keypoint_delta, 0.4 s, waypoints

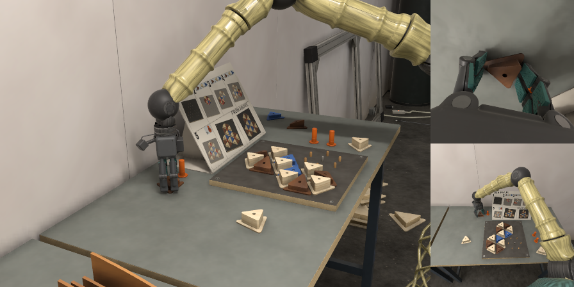R -151 601 1301, 1 100 0, -8 0 100, 66. Base. Camera 625, -1 35 94, 100 3 0

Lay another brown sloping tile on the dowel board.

R500500500497499533502499469 B500500500
